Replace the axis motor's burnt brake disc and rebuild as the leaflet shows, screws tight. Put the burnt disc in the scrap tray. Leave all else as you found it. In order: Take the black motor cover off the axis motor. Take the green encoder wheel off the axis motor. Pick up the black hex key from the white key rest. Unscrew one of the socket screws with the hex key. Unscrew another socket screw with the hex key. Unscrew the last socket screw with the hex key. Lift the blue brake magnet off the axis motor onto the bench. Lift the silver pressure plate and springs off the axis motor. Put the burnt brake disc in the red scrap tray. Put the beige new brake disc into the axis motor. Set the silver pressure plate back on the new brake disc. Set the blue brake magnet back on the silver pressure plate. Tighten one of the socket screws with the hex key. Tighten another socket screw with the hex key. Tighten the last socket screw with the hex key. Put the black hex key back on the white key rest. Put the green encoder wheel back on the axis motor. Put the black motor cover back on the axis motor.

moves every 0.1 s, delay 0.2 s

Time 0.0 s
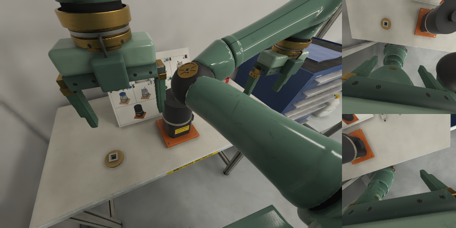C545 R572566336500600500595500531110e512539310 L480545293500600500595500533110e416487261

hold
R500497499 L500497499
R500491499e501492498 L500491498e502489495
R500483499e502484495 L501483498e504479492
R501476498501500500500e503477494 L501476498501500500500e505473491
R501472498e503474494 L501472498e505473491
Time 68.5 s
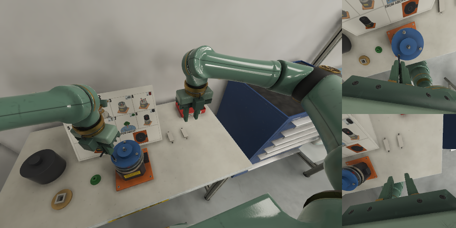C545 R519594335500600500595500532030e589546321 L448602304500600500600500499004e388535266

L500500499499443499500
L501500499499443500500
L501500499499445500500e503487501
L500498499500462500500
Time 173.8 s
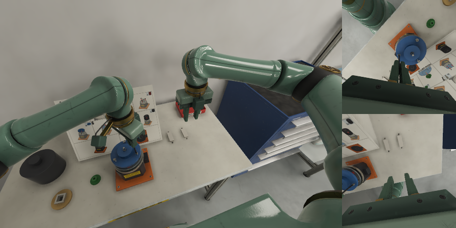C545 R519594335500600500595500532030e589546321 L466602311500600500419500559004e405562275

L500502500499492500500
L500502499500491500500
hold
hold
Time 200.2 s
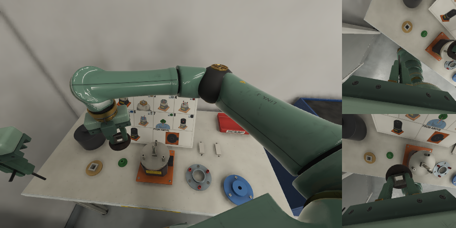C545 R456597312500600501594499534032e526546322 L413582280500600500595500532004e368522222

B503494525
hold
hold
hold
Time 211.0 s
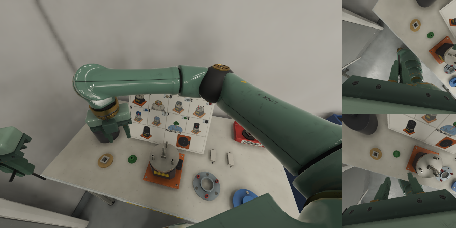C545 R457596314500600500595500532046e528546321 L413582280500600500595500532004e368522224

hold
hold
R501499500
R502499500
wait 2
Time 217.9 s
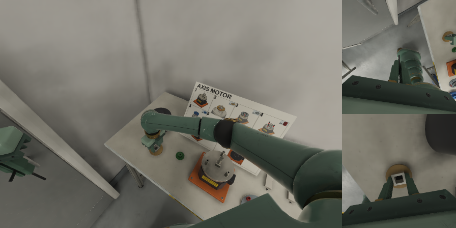C545 R480650337500600500562500578032e548582313 L413582280500600500595500532004e368522224

R499447500
R498446499
R497447497
R495447495
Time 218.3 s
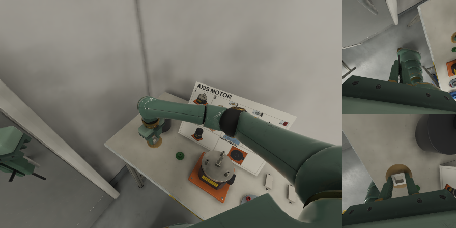C545 R480630337500600500562500579032e550573319 L413582280500600500595500532004e368522224

R490449490
R484453484500503500500
R476459477500514500500
R471467471500526500500e473471502
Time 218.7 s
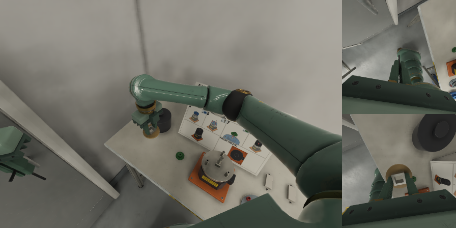C545 R477609334500600500562500578032e547560324 L413582280500600500595500532004e368522224

R467477467500531500500
R466486466500530501500
R470492471500525501500
R477496477500518501500
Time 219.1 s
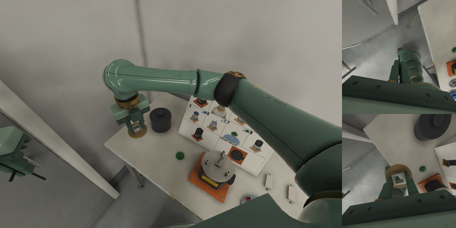C545 R465597322501600501586499552032e535549323 L413582280500600500595500532004e368522224

R488499487499510501500
R496499495
R500499499500500500500
hold
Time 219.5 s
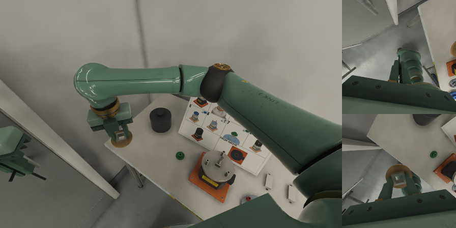C545 R457596314500600500595500531032e529546322 L413582280500600500595500532004e368522224

hold
B500500495
R501500500 B499500486
B498500474
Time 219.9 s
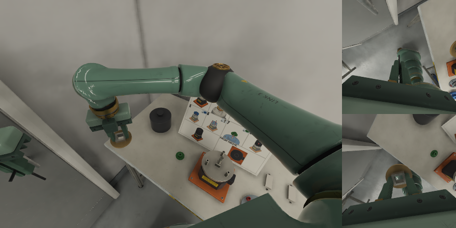C545 R457596314500600500595500532032e529546321 L413582280500600500595500532004e368522224

B496500463
B495500453
B495501444
B495501436
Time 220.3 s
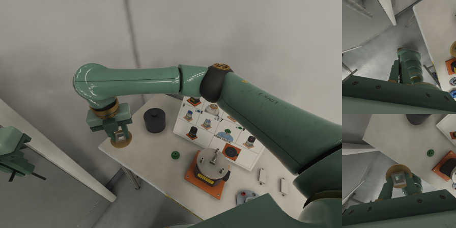C546 R457596314500600500595500532032e531546321 L413582280500600500595500532004e368522226

B494500429
B493500423
B493501420
B493501418
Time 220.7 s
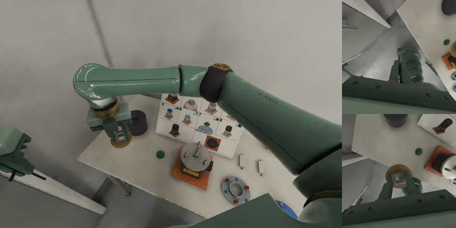C545 R457596314500600500595500532032e529546321 L413582280500600500595500532004e368522224

B493500416
B493500418
B493501419
B493501423
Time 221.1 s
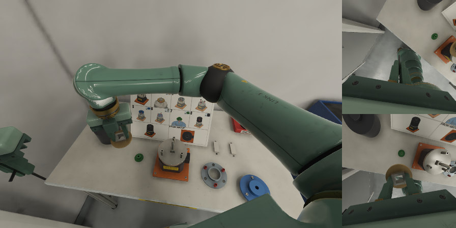C545 R457596314500600500595500532032e532546320 L413582280500600500595500532004e369522228

B493500429
B494500436
B495500443
B496500453
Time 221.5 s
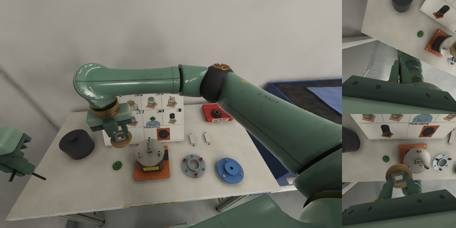C545 R457596314500600500595500532032e531546321 L413582280500600500595500532004e368522227

B497500462
B498500473
B499500484
hold
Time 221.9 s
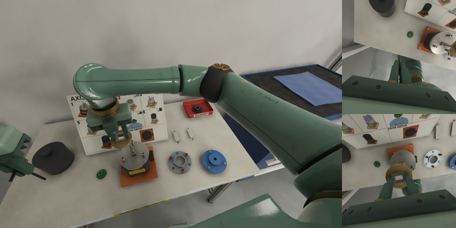C545 R457596314500600500595500532032e529546321 L413582280500600500595500532004e368522225

hold
hold
hold
hold
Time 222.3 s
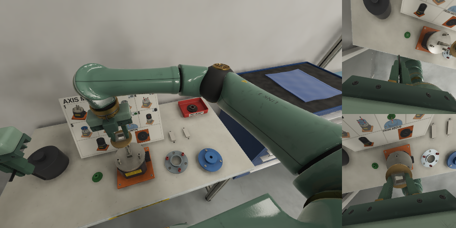C545 R457596314500600500595500532032e529546322 L413582280500600500595500532004e368522224

R501515499
R502530499500499500500
R502535500
R502530500
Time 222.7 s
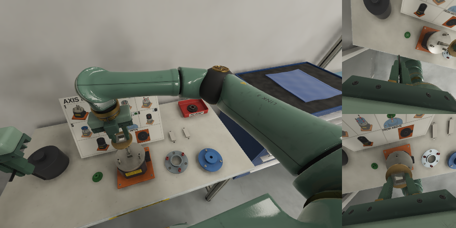C545 R457600314501600500595499532032e529547321 L413582280500600500595500532004e368522224

R501527499
R501526499
R501525500e501520495
R501522500
